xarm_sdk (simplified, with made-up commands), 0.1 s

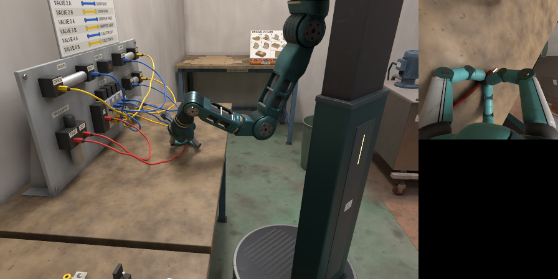R 354 282 809, 41 -52 -75, -45 -83 33, 8, tips 0 -15 136, 5 3 130, -14 8 135. Base. Camera -510 860 1290, 71 -56 -42, -62 -78 -2
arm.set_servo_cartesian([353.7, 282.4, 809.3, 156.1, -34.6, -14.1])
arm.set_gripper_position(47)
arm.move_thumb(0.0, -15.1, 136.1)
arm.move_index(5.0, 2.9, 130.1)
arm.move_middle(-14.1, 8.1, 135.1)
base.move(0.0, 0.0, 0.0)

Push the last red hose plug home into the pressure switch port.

arm.set_servo_cartesian([354.6, 281.9, 807.3, 156.1, -35.0, -14.1])
arm.set_gripper_position(0)
arm.move_thumb(0.0, -7.5, 130.5)
arm.move_index(3.9, 2.8, 129.6)
arm.move_middle(-5.1, 2.1, 128.9)
base.move(0.1, 0.0, 0.0)
